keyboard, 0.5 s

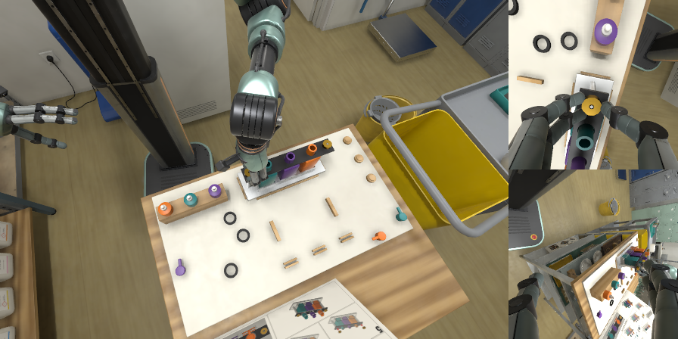R -435 496 295, 74 65 16, 65 -76 10, 126, tips 0 -75 146, 12 74 147, -12 74 147. L 15 549 224, 0 100 0, -51 0 86, 18, tips 0 18 145, 12 -19 147, -12 -16 146. Base. Camera 692, 5 92 38, 100 -5 0

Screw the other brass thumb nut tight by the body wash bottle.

L> a1 f1 s2 q22 z6 thumb 0 3 0 index 0 -3 0 middle 0 -2 0
